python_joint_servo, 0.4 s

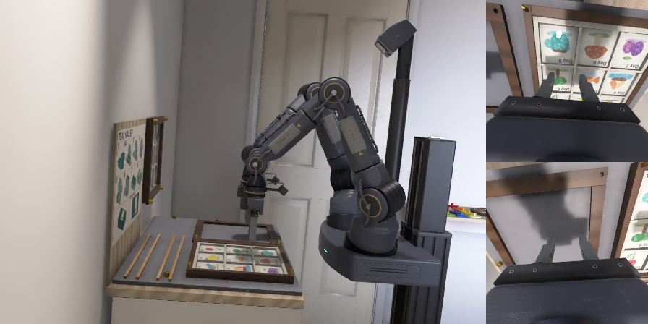R joints -36 37 -24 107 -8 44 21, 432 -108 932, 0 -1 -100, -1 100 -1, 46. L joints -45 40 -35 108 2 43 14, 426 105 931, 0 2 -100, -1 100 2, 47. Torso joints 536. Base. Camera 521 1636 1332, -3 -99 -11, -100 2 8
right.servo_j([-0.622, 0.654, -0.422, 1.863, -0.142, 0.773, 0.367])
right.gripper.move(0.046)
left.servo_j([-0.780, 0.698, -0.614, 1.886, 0.029, 0.750, 0.251])
left.gripper.move(0.047)
torso.move(0.536)
base.move(0.000, 0.000, 0.000)

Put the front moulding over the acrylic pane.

right.servo_j([-0.432, 0.508, -0.476, 1.978, -0.206, 0.718, 0.158])
left.servo_j([-0.941, 0.802, -0.549, 1.829, 0.103, 0.771, 0.423])
